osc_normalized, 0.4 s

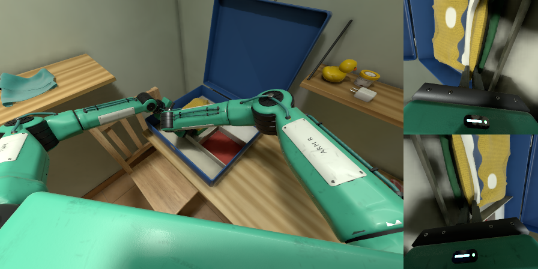R 632 132 56, 57 -33 -75, 62 -43 65, 7. L 712 248 58, 50 -42 -76, -62 44 -65, 7. Base. Head 9 52. Camera 131 14 647, 61 9 -79, 15 -99 0

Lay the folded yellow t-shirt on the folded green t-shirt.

[-0.021, 0.010, -0.006, 0.000, 0.000, 0.000, 0.92, -0.013, 0.014, -0.006, 0.000, 0.000, 0.000, 0.87, 0.000, 0.000, 0.000, 0.000, 0.000]
